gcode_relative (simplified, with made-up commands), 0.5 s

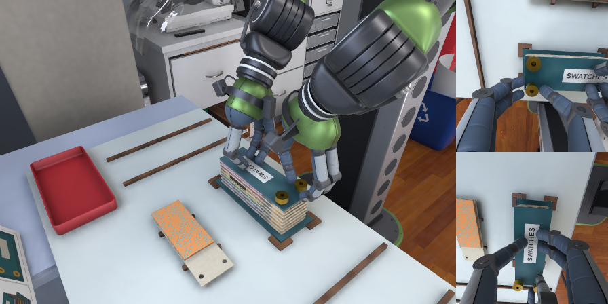R 461 116 93, 0 0 -100, -98 -18 0, 13, tips 0 -16 144, 12 15 145, -12 15 145. L 439 220 97, 0 0 -100, -3 -100 0, 23, tips 0 21 145, 12 -20 146, -12 -20 147. Base. Camera 749 465 446, -46 -66 -60, -81 59 -3

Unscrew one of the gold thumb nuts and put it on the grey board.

T1 G91 G1 X0.0 Y0.0 Z0.0 A0.0 B0.0 C0.0 S17.8
T2 G91 G1 X0.3 Y-0.8 Z0.0 A-0.3 B-0.2 C-24.2 S23.5
